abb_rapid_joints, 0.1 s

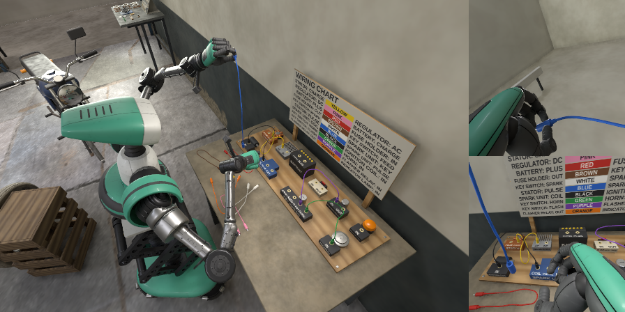R joints 54 62 -36 135 58 -64 87, 479 -94 196, 12 67 -74, 99 -17 0, 11, tips 18 29 106, 18 66 108, 6 44 74, -10 40 66, -21 39 60. L joints 132 49 -83 109 7 -17 61, 519 1 621, 91 -42 0, 27 58 -76, 0, tips 17 -36 105, 19 -57 107, 7 -45 62, -10 -43 56, -22 -42 51. Torso joints 206. Base. Camera 153 -768 984, 26 65 -72, 89 -45 -8
T_ROB_R: MoveAbsJ [53.9,62.3,-35.5,134.9,57.5,-64.4,87.4], vmax, fine, tool0;
T_ROB_R: g_MoveTo 11.2;
T_ROB_R: Set_thumb [17.6,28.5,106.4];
T_ROB_R: Set_index [17.8,65.8,107.9];
T_ROB_R: Set_middle [6.5,43.6,74.3];
T_ROB_R: Set_ring [-10.1,40.0,66.4];
T_ROB_R: Set_little [-21.0,39.4,59.8];
T_ROB_L: MoveAbsJ [131.8,49.0,-82.6,109.0,6.9,-16.5,61.4], vmax, fine, tool0;
T_ROB_L: g_MoveTo 0.0;
T_ROB_L: Set_thumb [17.5,-36.0,105.3];
T_ROB_L: Set_index [18.8,-56.5,107.0];
T_ROB_L: Set_middle [6.6,-45.4,62.4];
T_ROB_L: Set_ring [-10.1,-43.1,56.0];
T_ROB_L: Set_little [-21.7,-41.6,50.9];
Set_torso [206.1];
Set_base [0.0,0.0,0.0];

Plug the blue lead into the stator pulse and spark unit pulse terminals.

T_ROB_R: MoveAbsJ [53.9,62.3,-35.5,134.9,57.5,-64.4,87.5], vmax, fine, tool0;
T_ROB_R: g_MoveTo 11.6;
T_ROB_R: Set_thumb [17.6,28.1,106.8];
T_ROB_R: Set_index [17.7,65.9,107.9];
T_ROB_R: Set_middle [6.5,43.7,74.4];
T_ROB_R: Set_ring [-9.9,40.0,66.6];
T_ROB_R: Set_little [-20.6,39.5,60.0];
T_ROB_L: Set_thumb [19.5,-50.0,99.3];
T_ROB_L: Set_index [22.7,-39.6,93.2];
T_ROB_L: Set_middle [6.6,-45.4,62.3];
T_ROB_L: Set_ring [-10.2,-43.3,55.8];
T_ROB_L: Set_little [-21.3,-41.6,50.9];
